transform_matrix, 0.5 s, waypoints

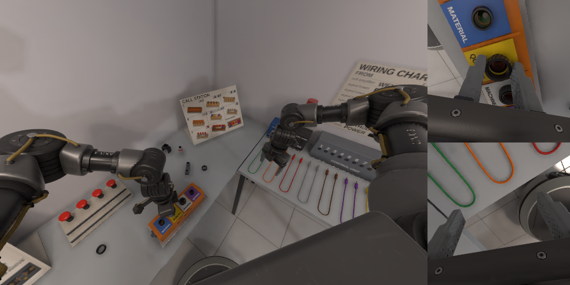R 452 -410 871, 0 0 -100, -97 -25 0, 89. L 397 80 838, 0 0 -100, 100 5 0, 31. Base. Camera 128 -24 1460, 67 -20 -71, -29 -96 0
right matrix: 0.255 -0.967 -0.005 0.452 -0.967 -0.255 -0.001 -0.410 0.000 0.005 -1.000 0.871; gripper: 0.089
left matrix: -0.049 0.999 0.005 0.397 0.999 0.049 -0.004 0.080 -0.004 0.005 -1.000 0.838; gripper: 0.031
base: 0.000 0.000 0.000

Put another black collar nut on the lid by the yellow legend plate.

left matrix: -0.049 0.999 0.006 0.397 0.999 0.049 -0.004 0.079 -0.004 0.005 -1.000 0.831; gripper: 0.000
